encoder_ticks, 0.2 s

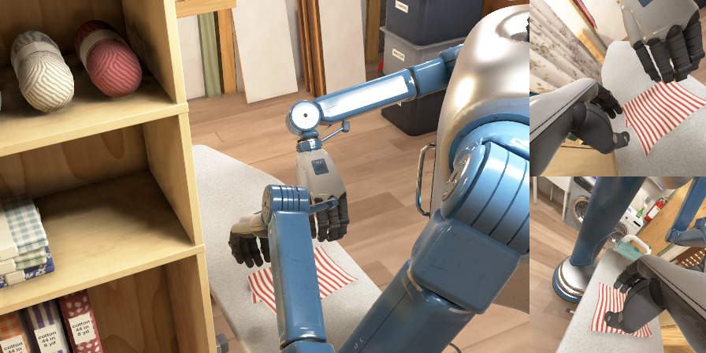R joints 25 61 -47 108 98 -84 -95, 459 -327 1002, -3 2 -100, -61 80 3, 60, tips 21 26 176, 30 107 178, 5 107 178, -18 107 173, -39 110 155. L joints 23 14 -56 114 15 -80 23, 540 -121 1015, -3 1 -100, -76 65 3, 46, tips 21 -33 177, 30 -101 178, 6 -101 178, -18 -101 172, -39 -105 155. Torso joints 642. Camera 84 985 2028, 32 -78 -54, -93 -36 -5
2335,2744,1511,3275,3166,1098,971,60,21,26,176,30,107,178,5,107,178,-18,107,173,-39,110,155,2311,2205,1414,3341,2223,1135,2307,46,21,-33,177,30,-101,178,6,-101,178,-18,-101,172,-39,-105,155,642

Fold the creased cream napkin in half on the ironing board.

2312,2768,1533,3270,3176,1154,1018,60,21,26,176,30,106,178,5,107,178,-18,107,173,-39,110,155,2318,2186,1413,3311,2210,1144,2312,44,21,-35,177,30,-100,178,6,-101,178,-18,-101,173,-39,-103,155,642
